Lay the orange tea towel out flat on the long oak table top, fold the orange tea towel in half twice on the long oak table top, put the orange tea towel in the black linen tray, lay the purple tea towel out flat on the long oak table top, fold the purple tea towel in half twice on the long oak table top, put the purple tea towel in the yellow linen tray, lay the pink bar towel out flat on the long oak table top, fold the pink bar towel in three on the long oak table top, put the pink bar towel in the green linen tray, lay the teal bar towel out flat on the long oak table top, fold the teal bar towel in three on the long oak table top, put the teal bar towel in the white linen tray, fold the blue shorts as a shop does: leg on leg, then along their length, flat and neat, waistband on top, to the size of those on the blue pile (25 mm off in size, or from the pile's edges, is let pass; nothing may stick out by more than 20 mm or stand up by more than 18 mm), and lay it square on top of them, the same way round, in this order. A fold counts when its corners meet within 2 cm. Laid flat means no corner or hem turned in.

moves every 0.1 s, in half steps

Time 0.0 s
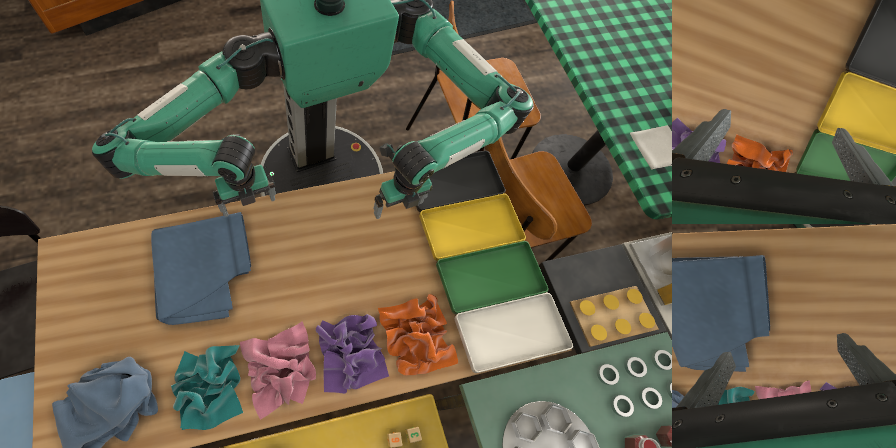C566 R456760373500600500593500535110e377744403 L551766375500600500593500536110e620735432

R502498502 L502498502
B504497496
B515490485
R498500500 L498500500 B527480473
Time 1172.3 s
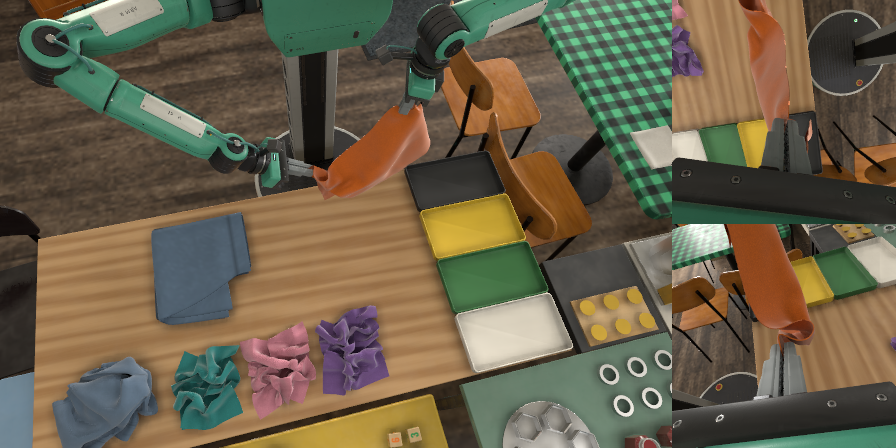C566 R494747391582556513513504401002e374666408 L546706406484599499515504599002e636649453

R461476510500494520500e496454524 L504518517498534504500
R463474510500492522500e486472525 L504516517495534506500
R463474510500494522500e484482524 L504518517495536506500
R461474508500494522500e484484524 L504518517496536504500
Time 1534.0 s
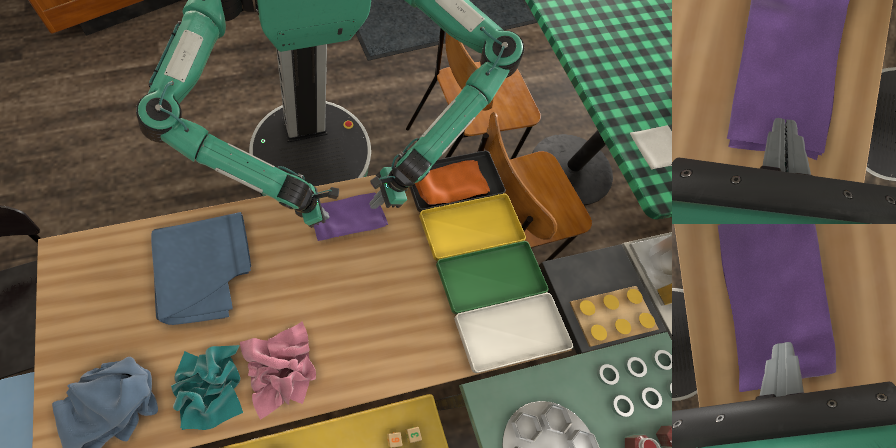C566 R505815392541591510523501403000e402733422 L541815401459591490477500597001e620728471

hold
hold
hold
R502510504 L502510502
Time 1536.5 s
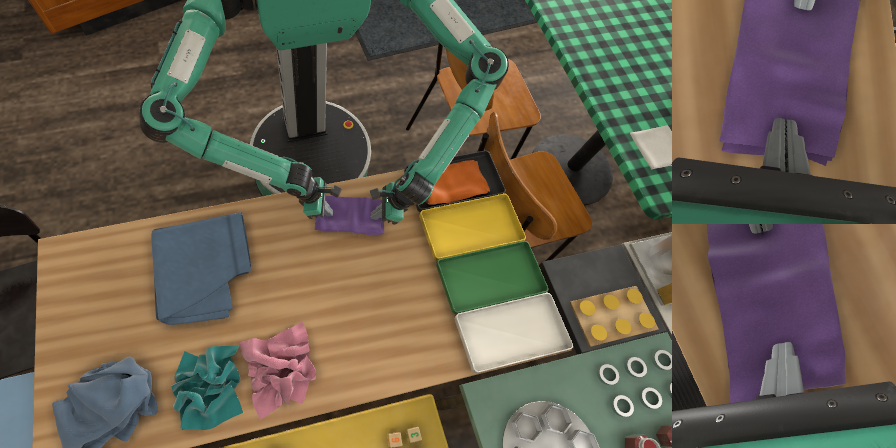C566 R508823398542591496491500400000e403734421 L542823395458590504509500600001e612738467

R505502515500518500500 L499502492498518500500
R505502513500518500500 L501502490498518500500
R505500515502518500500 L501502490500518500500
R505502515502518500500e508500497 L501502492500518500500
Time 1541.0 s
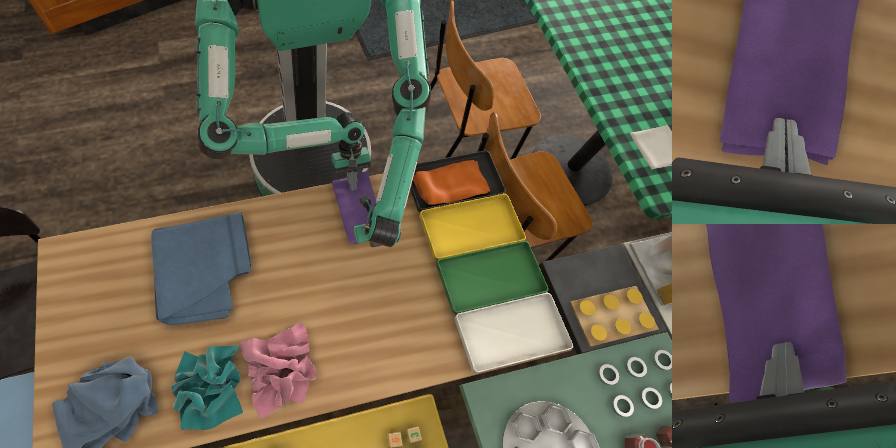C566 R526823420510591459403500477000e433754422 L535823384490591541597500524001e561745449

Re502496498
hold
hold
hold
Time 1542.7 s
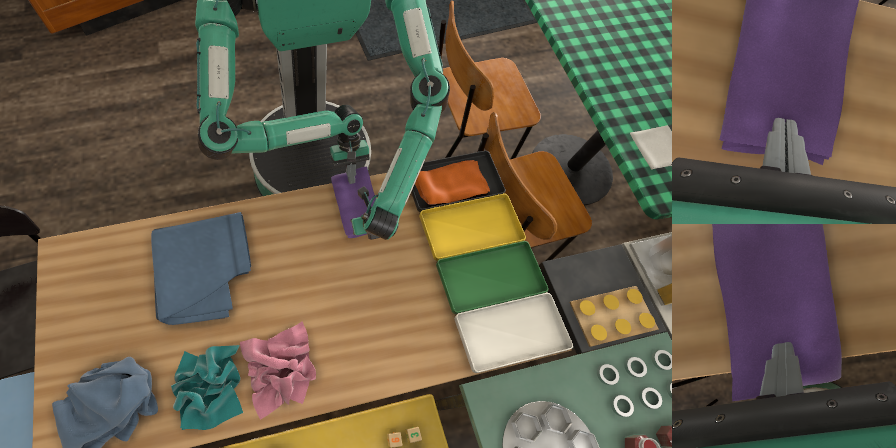C566 R525820425510591459403500476000e433753421 L534820389490591541597500523001e573742450

R502452502e501472492 L502450504e504470496
R500454502e501472492 L502452502
R500458502e499476494 L498456502
R498476502 L498474504
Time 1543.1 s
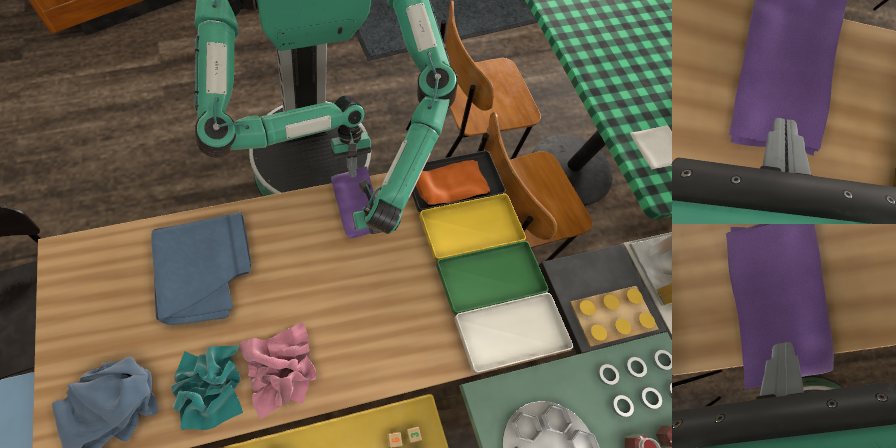C566 R525810425510591459403500476000e433748420 L534811389490591541597500523001e577735449

L500488502
R500498502
hold
hold
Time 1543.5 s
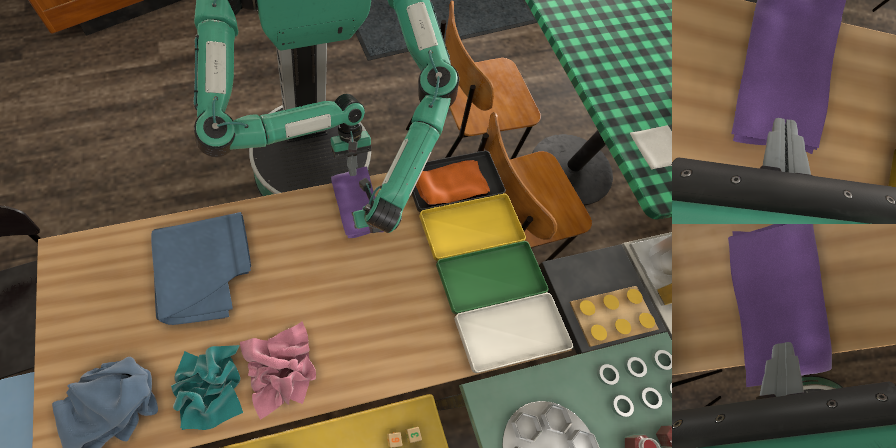C566 R525809425510591459403500476000e433747420 L534809389490591541597500523001e577734449

hold
L500496504
R500498502 L499496506
hold
hold
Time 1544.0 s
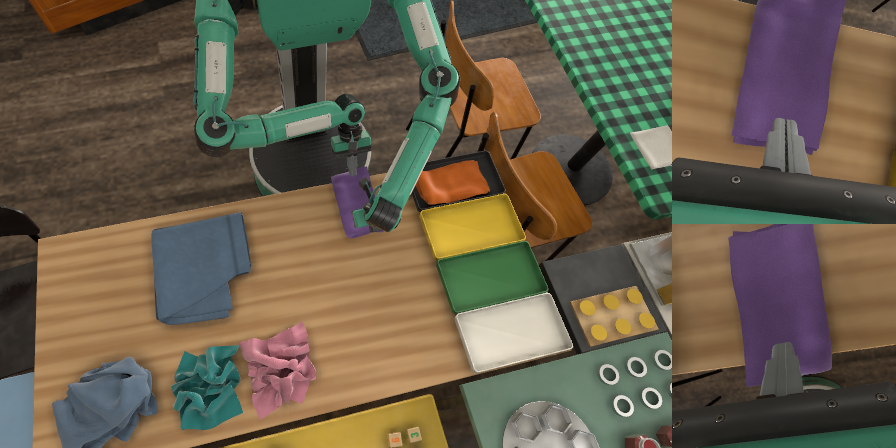C566 R525809425510591459403500476000e433747420 L534809390490591541597500523001e577734449

hold
R486490497506494503530 L506490505496486496540
R475484491510488505500 L511484507493470491540
R471480489512486505500 L515480510491464491539
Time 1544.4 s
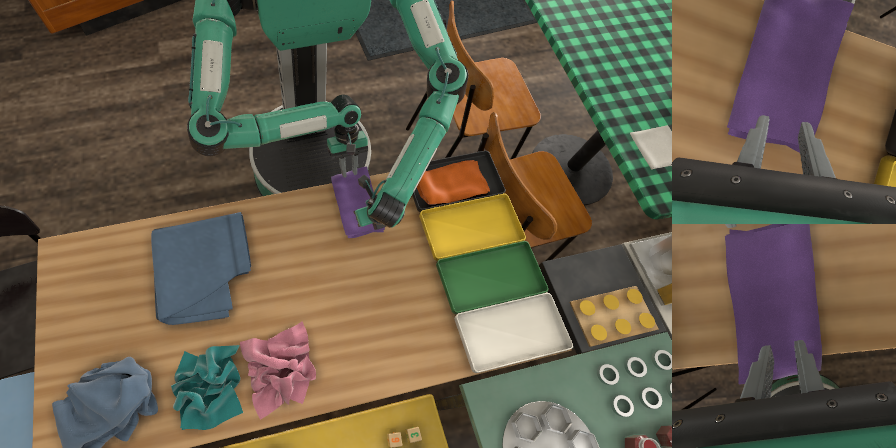C566 R522807424510593464404499471030e429745419 L536807390489593536593497537040e582732450

R471482491512484505500 L513480509491464491500
R469482489511484507500 L513478509491464489500
R469482489511484507500 L513478509491464489500
R469482489511486507500 L515476510491464489500
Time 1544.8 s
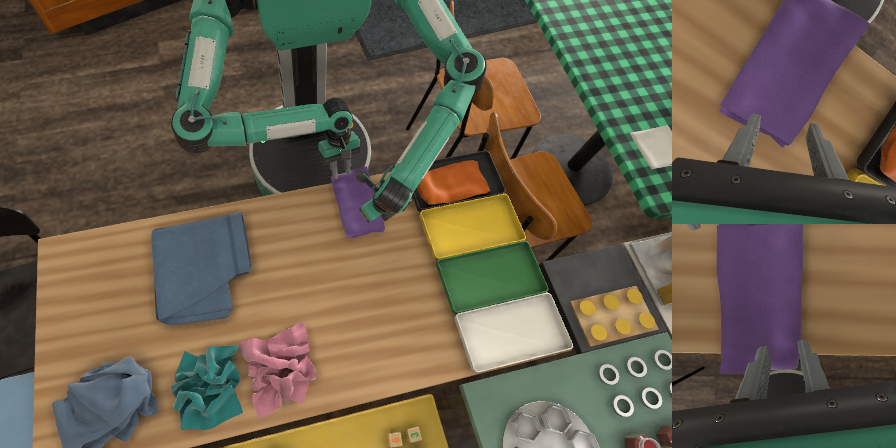C566 R516803421509596473408498460030e421741419 L539803392488596526580494560050e592727454

R471482491512486505500 L515476510491464491500
R471482491512484505500 L515476508491464491500
R471482491511484507500e482490502 L515480508491464491500e525470513
R471482489511486507500e476480500 L515480508491464489500e521468512
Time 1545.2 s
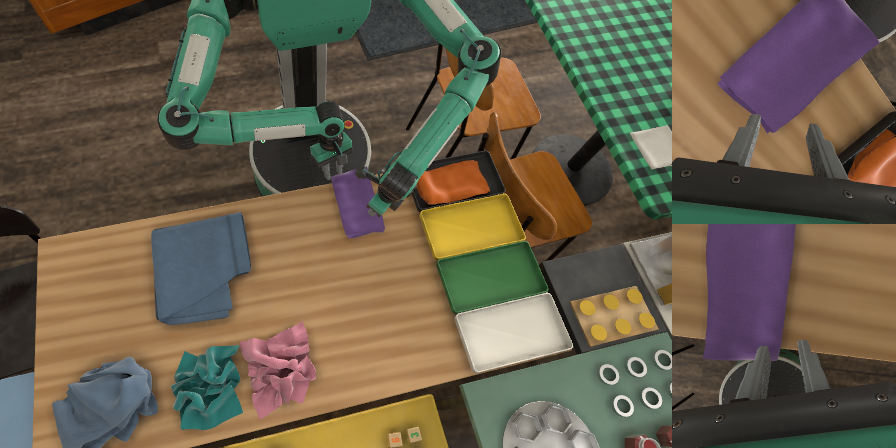C566 R509800419507598482414497449030e414737419 L542799393489598516560494580050e600720457

R469480487512486505500 L515478508491466489500
R469480487512484505500 L517478508491466491500
R469482489511484507500 L517478508491464491500
R469482491511486507500 L517478510491464489500
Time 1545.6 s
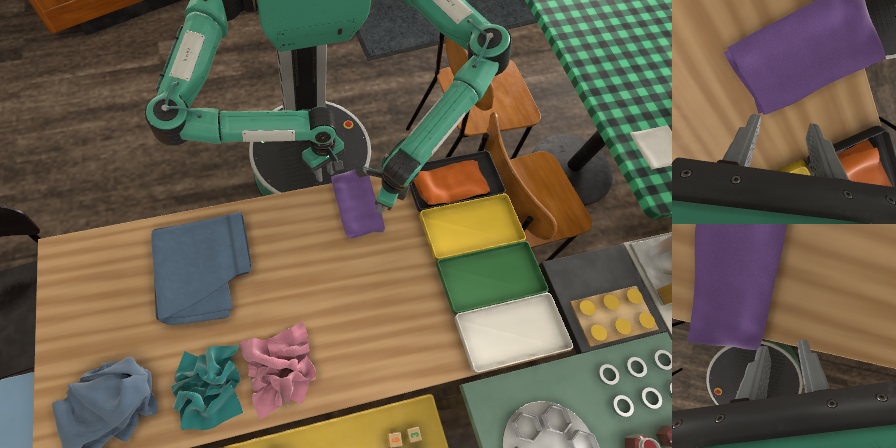C566 R503796416504600492420498440030e408733420 L546794394493600507536496593050e605714460

R469480491511486507500 L515476510491464489500
R469480491511484507500 L515476510491464489500
R469480491510484505500 L517478508491464491500
R475488493506482499500 L511486509495464493500
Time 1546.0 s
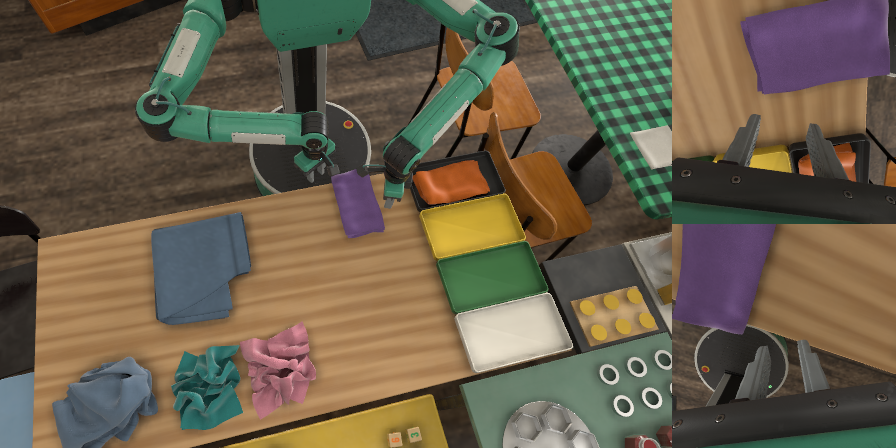C566 R496792414501600499428501431030e404730421 L549790396499600499510501599050e608708463

R478498496501480492500 L503492510498464498500
R480502496497478490500 L497494508500464500500
R480502498497476490500 L497496508500464500500
R482500498497476488500 L497496508500464500500
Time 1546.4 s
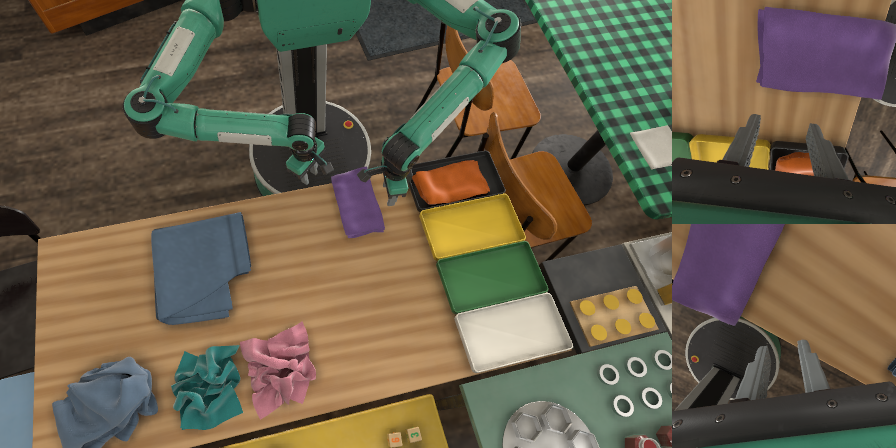C566 R492793413509600499441505419030e396731423 L549789397500600499483501599050e609706464

R482500496497478488500 L499496510500462500500e496492498
R484500496497478488500 L499496510500462500500e496492498
R484502498497478488500 L497496510500464500500e496494498
R482504496497478488500 L499498508500464502500e498498500
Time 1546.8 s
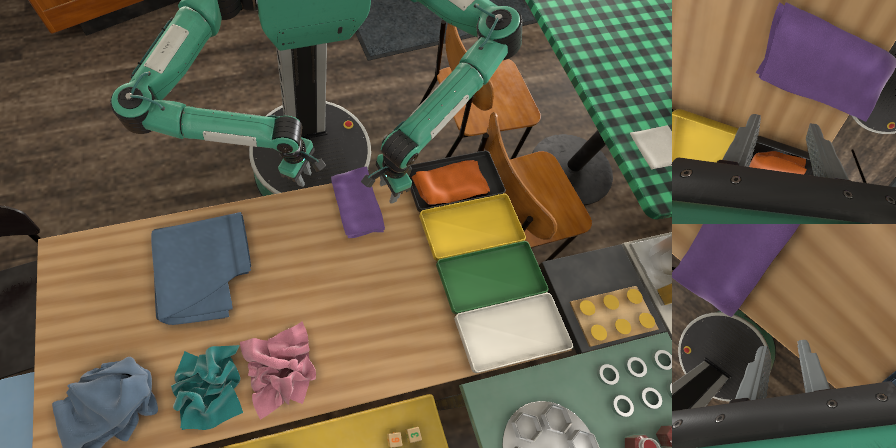C566 R488793412518598499456508411030e388732427 L548789398500600499456501590050e608704464

R480502496497478490500 L499496508500464502500
R482502498497476490500 L499496510500462500500
R484498498499476488500 L499494510500462500500
R482500498499478488500 L499496510500464500500
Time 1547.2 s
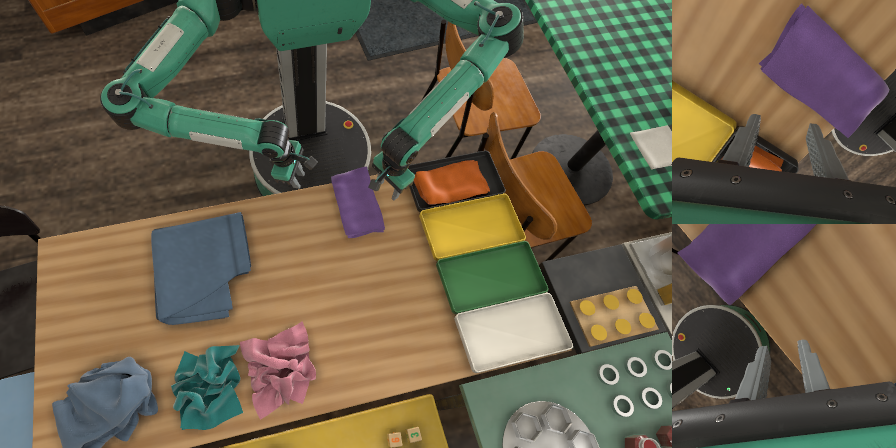C566 R484794411527596502473509404030e381734431 L548788400500600499433500574050e609702464

R482500496497478488500 L499498508500464500500
R482500498497478488500 L499498508500464500500
R480500500497478490500 L499496508500464500500
R482500500497476488500 L499494508500464500500
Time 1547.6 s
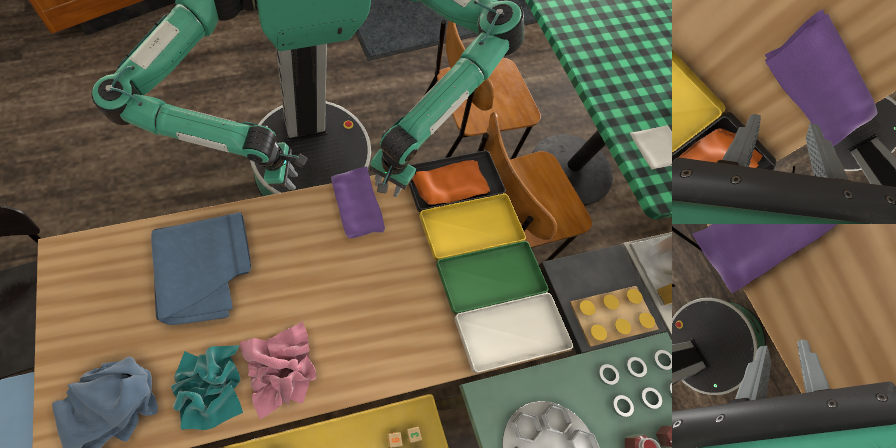C566 R480794410534594505490509401030e374735436 L548788401500600500415500553050e609701465

R482502498497476488500 L501496508500462500500
R482502498497478488500 L501496510500462500500
R484500498497480488500 L499498510500464502500e500492502
R490504499499486486500 L495500512501472514500
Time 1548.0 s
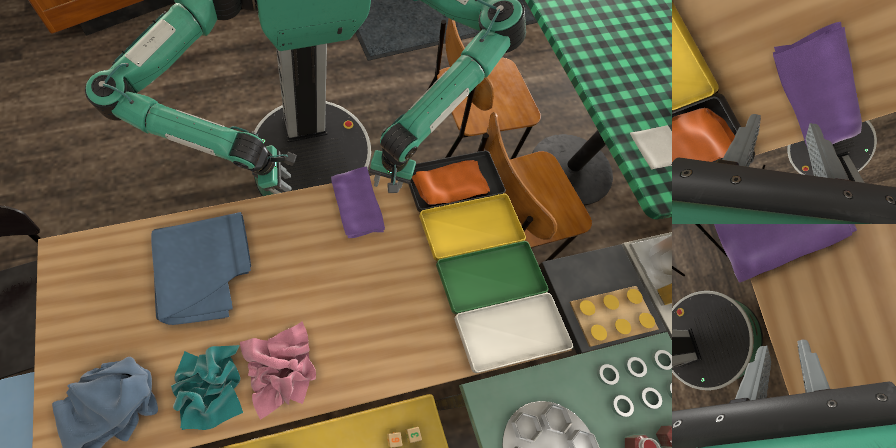C566 R477795409542590509507507400030e369736440 L548788403499600500404499528050e609699465

R494510499500490482500 L490502515502478524500
R498512500500494480500 L488506515501480530500
R498512502500496480500 L488506515501482530500
R500512502500496480500 L486504515499482530500
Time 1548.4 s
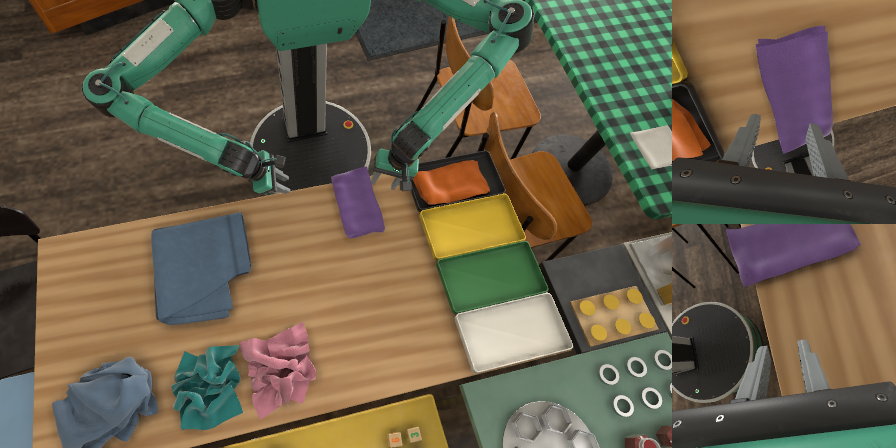C566 R476798409554583512512506401030e364740445 L545789405477597499404478514050e617704470

R498512500500496480500 L487504513499482530500
R498512500500494480500e488512515 L487504513501482532500
R498512502500494480500 L488504515501482532500
R498512502500496480500 L489504513501482530500
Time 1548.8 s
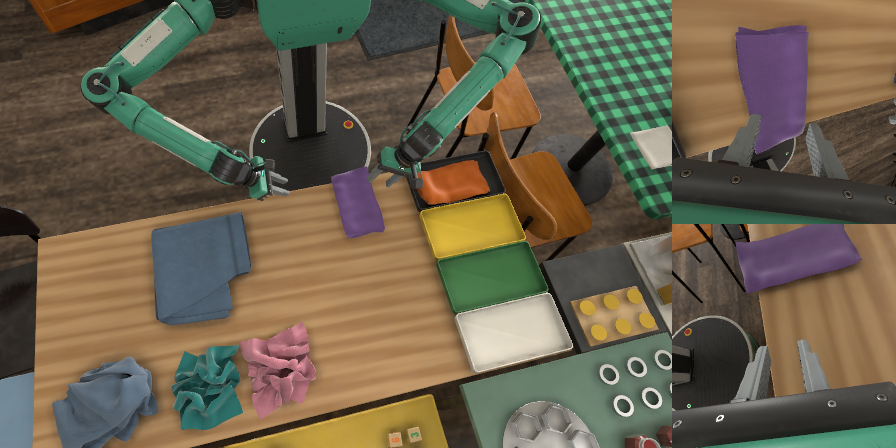C566 R475801408565574514517504402030e361742449 L542790408456590495410456501050e625712476

R496512504502496480500 L489504513501482530500
R498510502500494478500 L487502511501480532500
R498512502500494478500 L489504513499480532500
R498510502500494480500 L489502511499482530500
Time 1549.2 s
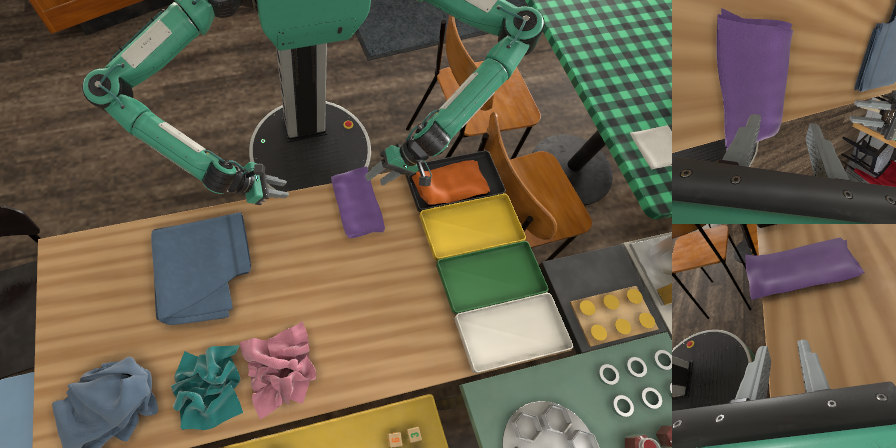C566 R474804408576563517521501402030e360747452 L539791410438578487423437489050e632720483

R496508502500496482500 L489500511501484530500
R498504504501498488500 L487502509497488532500
L489506509493492533500
R502498502 L489506507490496535500
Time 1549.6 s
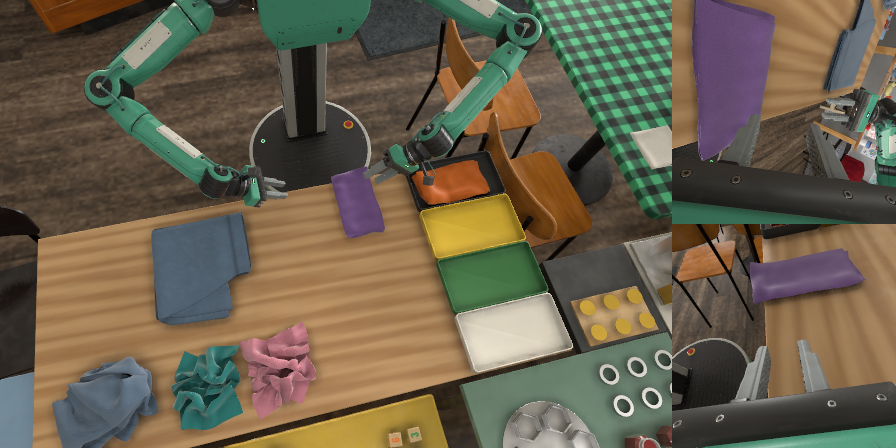C566 R474804408580557519523500403030e359750454 L537792411423561480441420485050e636731490

L491506507489496535500
L489504507489496535500
L489504507489496535500
L489504507491496533500
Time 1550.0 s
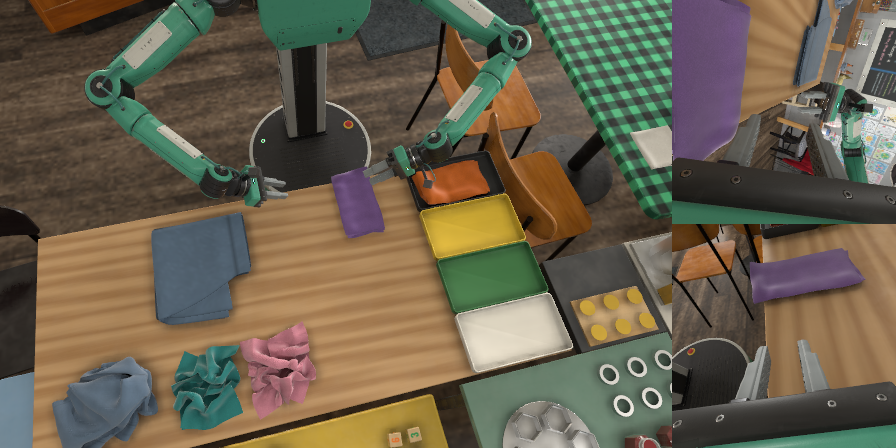C566 R474805408580557519523500403030e359750454 L535794412411537474464407491050e638749499

L489502509491496533500
R500498502 L489502509489498535500
L491504509489498535500
L493504507491496533500
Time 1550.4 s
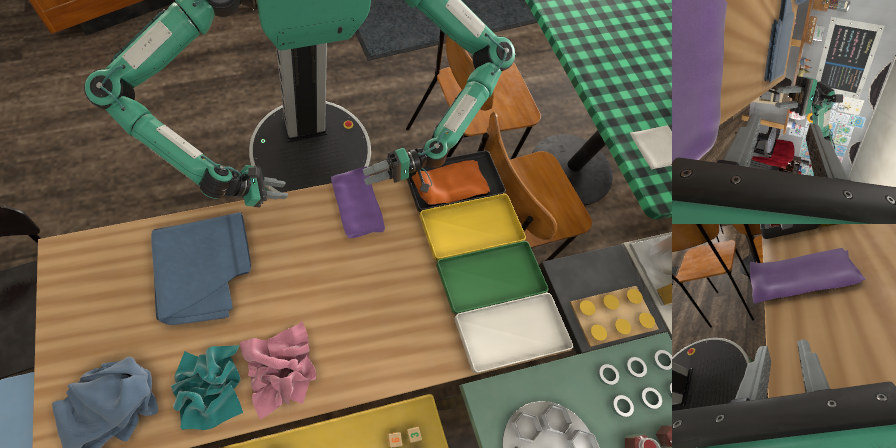C566 R474805408580557519523500403030e359750454 L533794414405512470488401497050e634767507

L493504509491494533500
L492508515492482523500
L494512522495470510500
L493510525498466504500
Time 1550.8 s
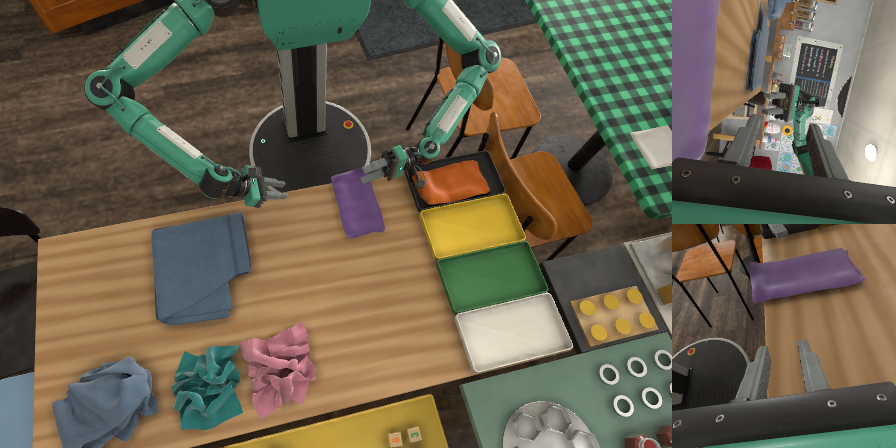C566 R474805408580557519523500403030e359750454 L531797417410499456501400501050e630780517

L493512525498466504500
L491514525496464504500
L491512525496464504500
L493510525498464504500
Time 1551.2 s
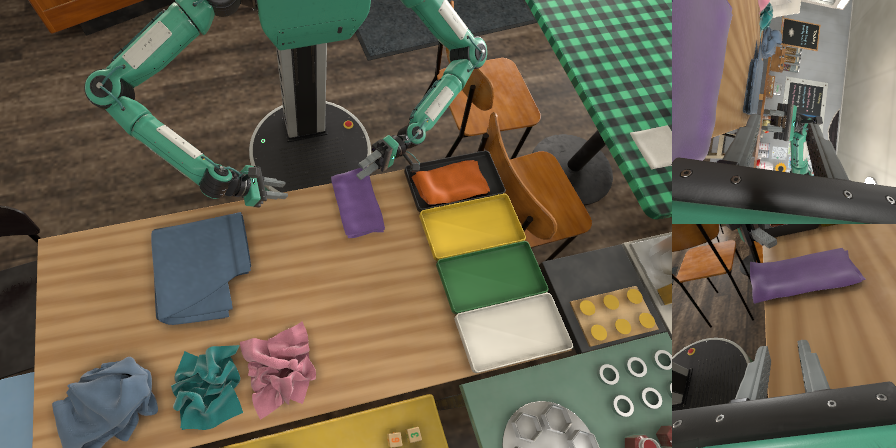C566 R474805408580557519523500403030e359750454 L530800422425495434503400504050e625790533

L493510525498466504500
L493512527498466504500
L495512528498464504500
L495512528496464504500
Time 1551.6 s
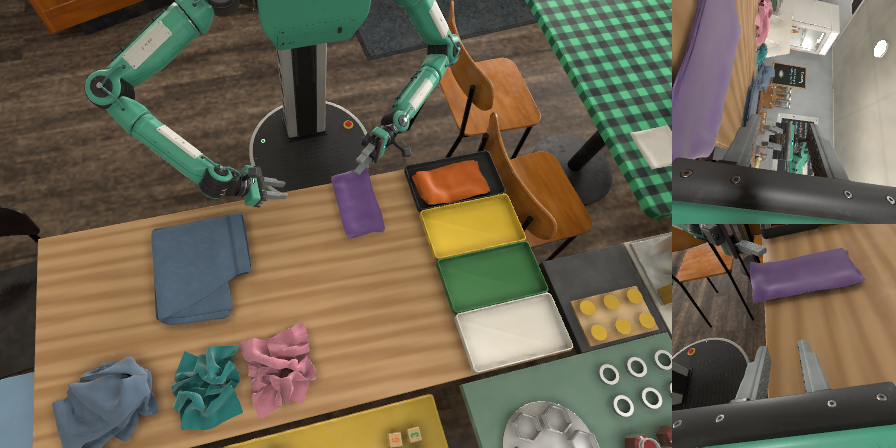C566 R474805408580557519523500403030e359750454 L529802428444493417504400506050e609804551

L495512528498464504500
L493514525502464502500
L492518523506462501500
L490520523508462499500
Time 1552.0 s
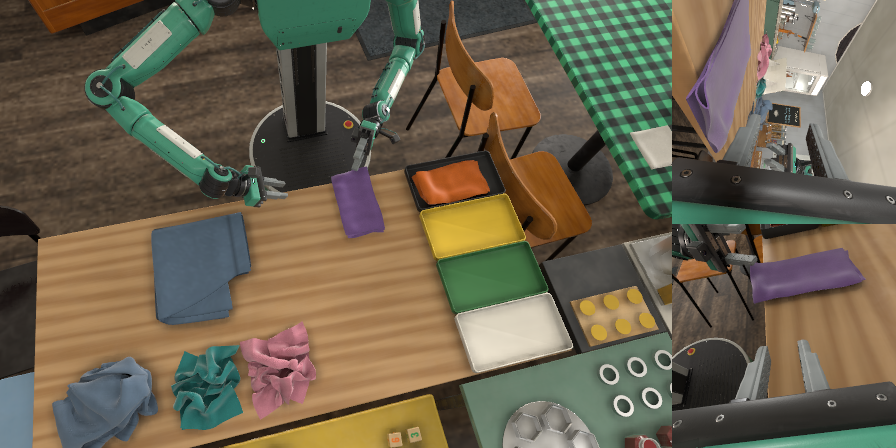C566 R474805408580557519523500403030e359750454 L527806433469495405503400505050e581814570

L490522521508464499500
L495514514506478501500
L499504506
hold
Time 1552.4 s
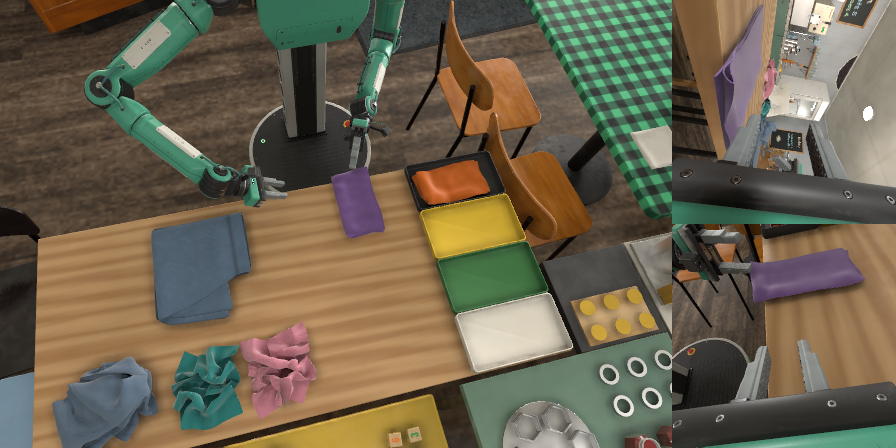C566 R474805408580557519523500403030e359750454 L526809435481498402502400501050e560815579

hold
L500498502498500500500
hold
L500498502
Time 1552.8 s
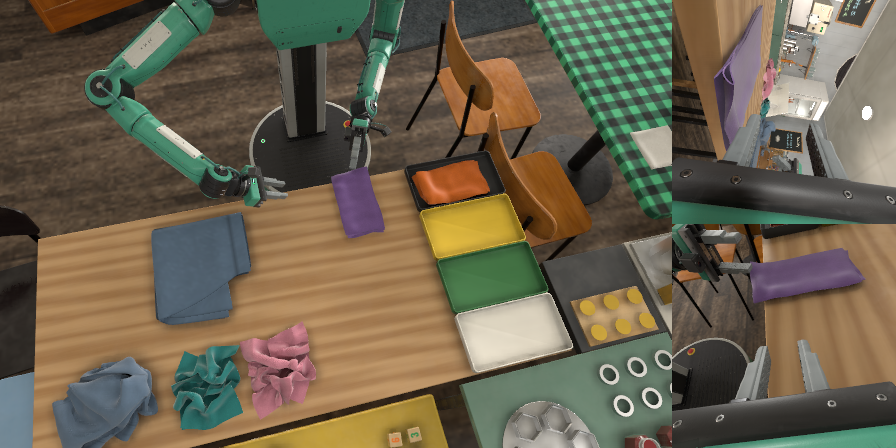C566 R474805408580557519523500403030e359750454 L526809435481498402502400502050e560815579

Le511502495
Le523504492
Le531502489
Le535500487
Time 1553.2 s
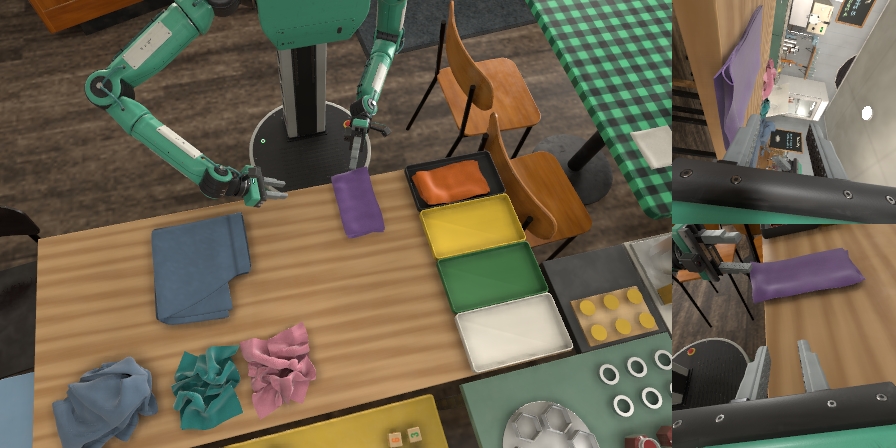C566 R474805408580557519523500403030e359750454 L526809435482498402502400502050e563816578

Le542500484
L499502506502494500500e527500491
L495510514504480500500e456500516
L490518523508470499500e390496539
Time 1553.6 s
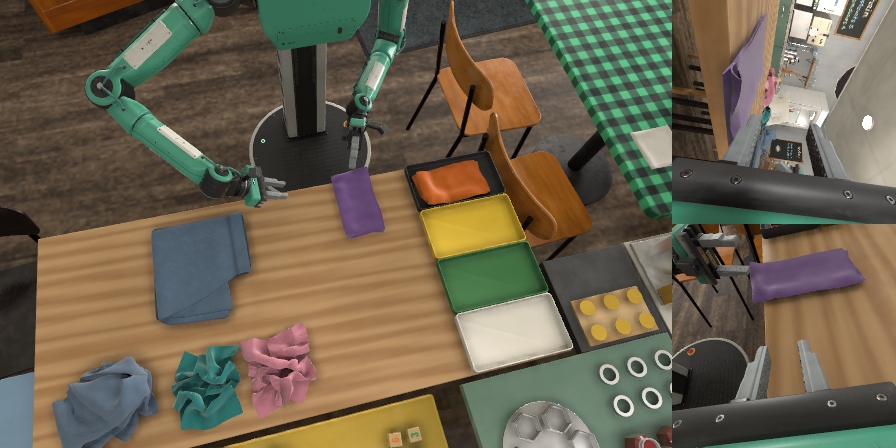C566 R474805408580557519523500403030e359750454 L525811436491500400502400500050e565816578

L487522529510464499500e365488543
L489524527510462499500e372480536
L491524525510462499500e389478523
L494528523510466501500e421482510
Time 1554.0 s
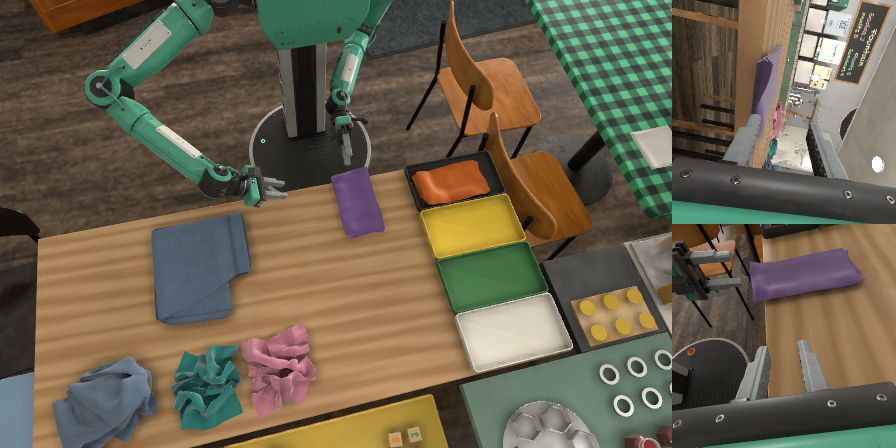C566 R474805408580557519523500403030e359750454 L523816442518508402502400492050e538812586

L490546515510480501500e456490502
L489554505510494501500
L496536502
hold
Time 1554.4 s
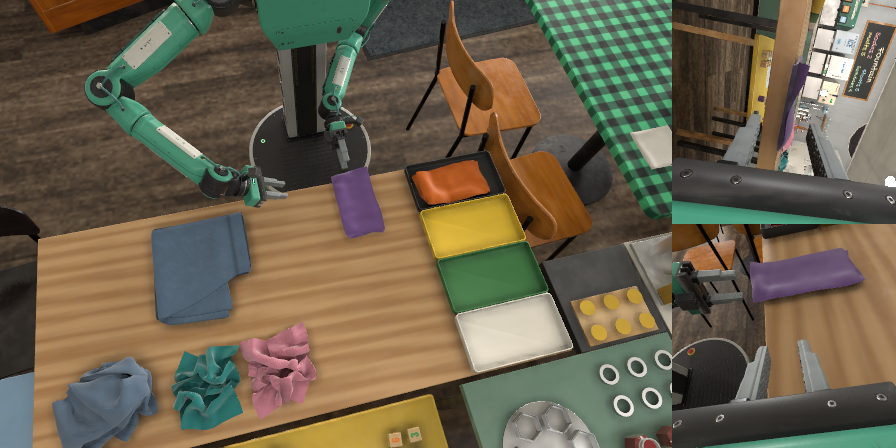C566 R474805408580557519523500403030e359750454 L521824443523513404503401487050e533811585

hold
hold
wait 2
L502498500
hold
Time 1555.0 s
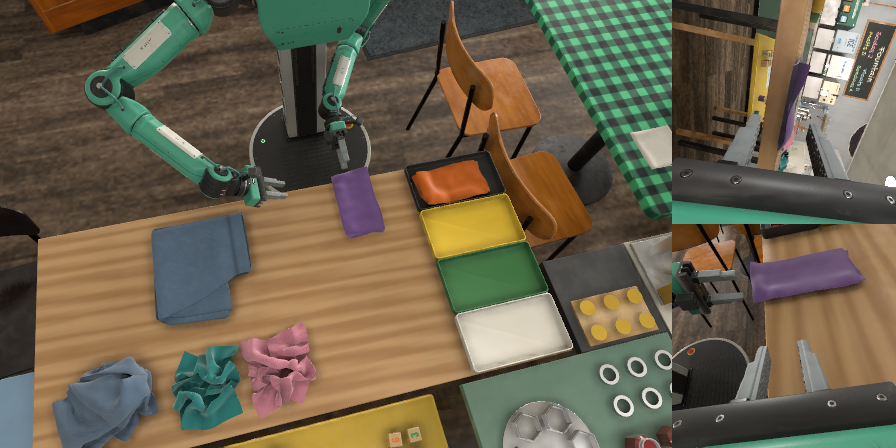C566 R474805408580557519523500403030e359750454 L521824443523513404503401487050e533811585

hold
L505500490
L508500479
L509500471
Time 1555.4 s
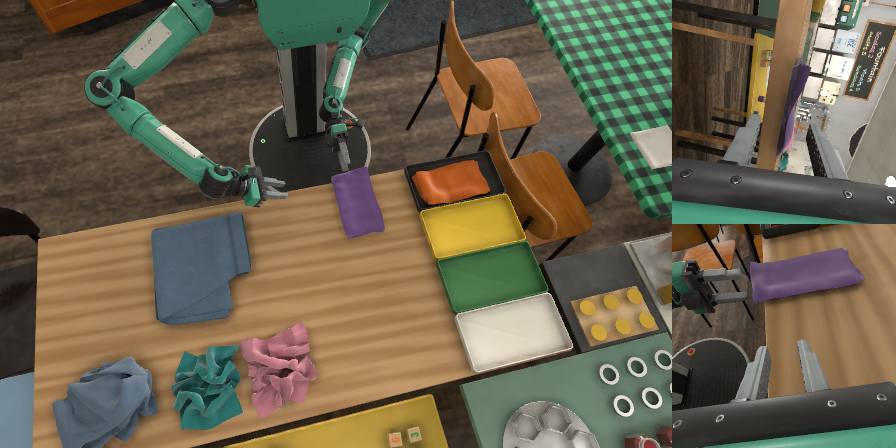C566 R474805408580557519523500403030e359750454 L522824440523513404503401487050e532812583

L509498471
L509498473
L509498475
L509500475502500502500
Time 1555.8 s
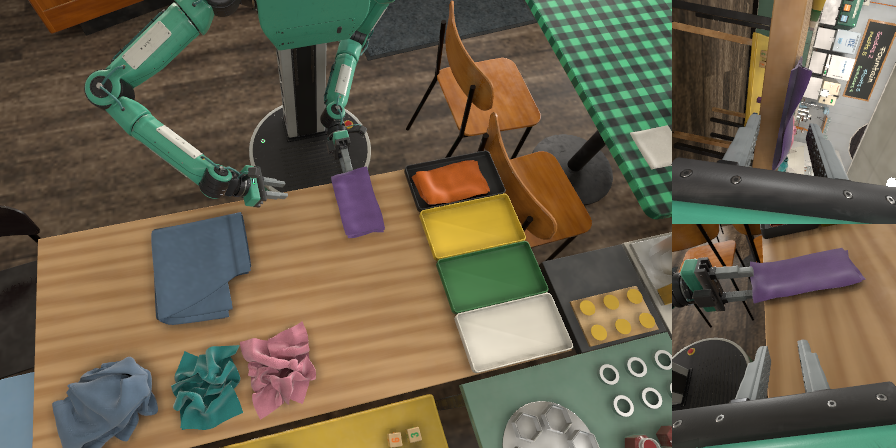C566 R474805408580557519523500403030e359750454 L524824433523513404503401487050e531813578

L510500477
L507498487500500500500
hold
hold
hold
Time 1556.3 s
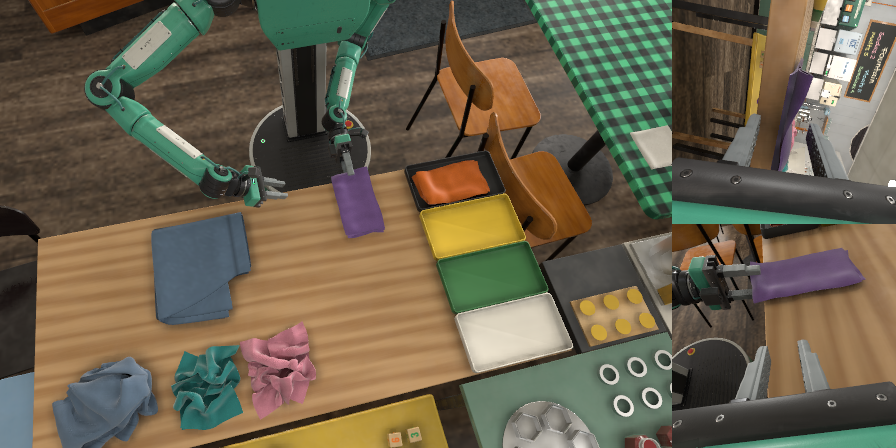C566 R474805408580557519523500403030e359750454 L525824430523514404503401487050e530814575

L502498502500500500497
L502498502500500500496
L502498502500500500508
L500498502500500500497
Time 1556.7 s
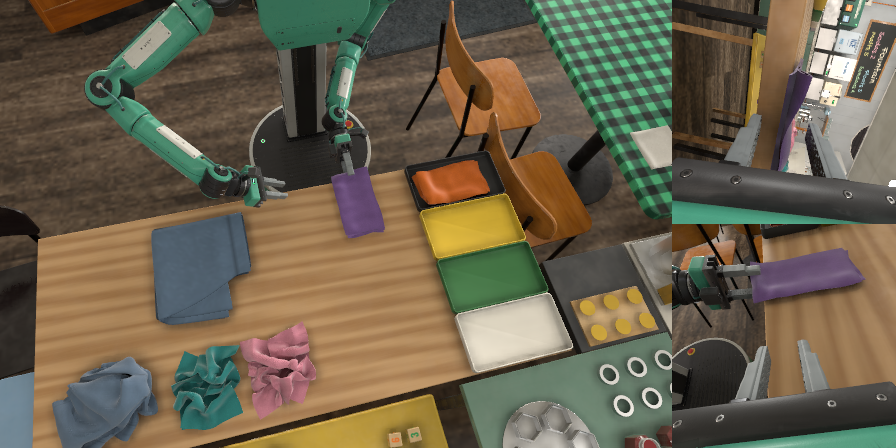C566 R474805408580557519523500403030e359750454 L525824430523514404503401486048e530814575

hold
L500500502500500500497
L502500502
L502498502498500500497
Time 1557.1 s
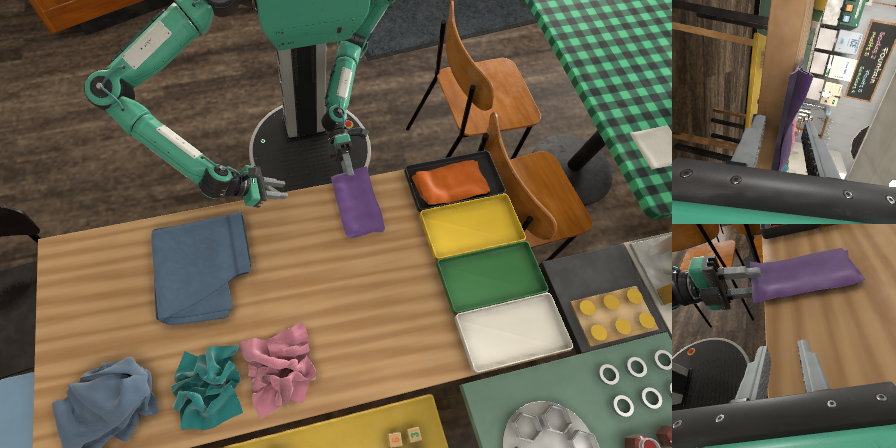C566 R474805408580557519523500403030e359750454 L525824430523514404503401486036e530814575

hold
L502498502500500502497
hold
L500498502500500500497
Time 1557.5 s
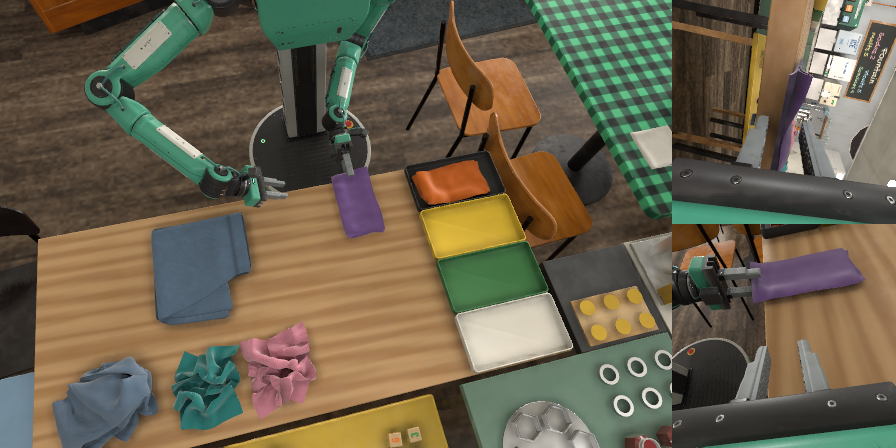C566 R474805408580557519523500403030e359750454 L525824430523514404504401487030e530814575

hold
L502500502500500500497
hold
L502498502500500500497
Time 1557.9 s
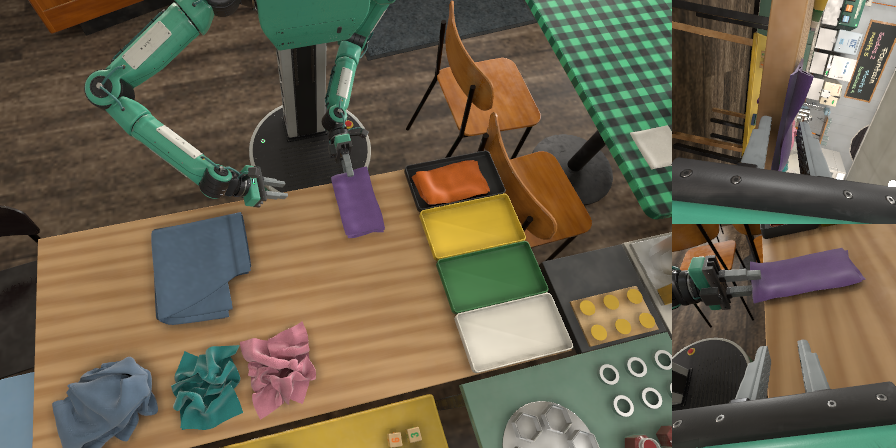C566 R474805408580557519523500403030e359750454 L525825430523514404503401487024e530814575

hold
L500498502500500500497
hold
L502500502500500500497
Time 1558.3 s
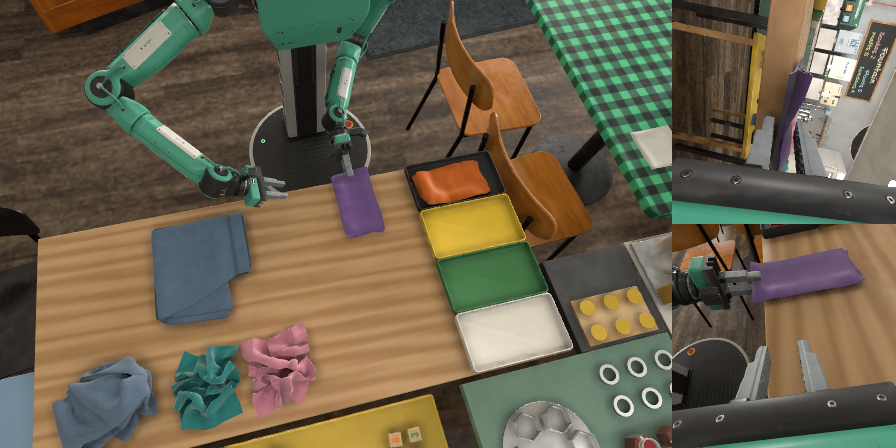C566 R474805408580557519523500403030e359750454 L525824430523514404503401486018e530814575

hold
L502498502498500500497
hold
L500498502500500500497
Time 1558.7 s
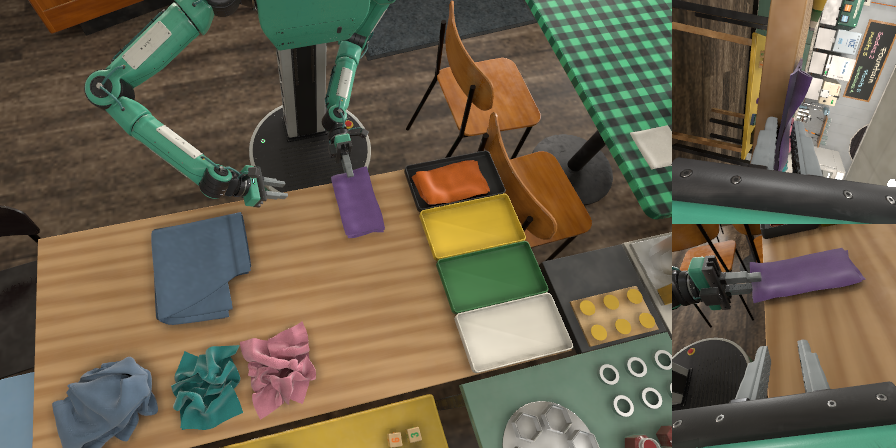C566 R474805408580557519523500403030e359750454 L525824431523513404503401487012e531814575

hold
L502498502500500500497
hold
L502500502500500500497
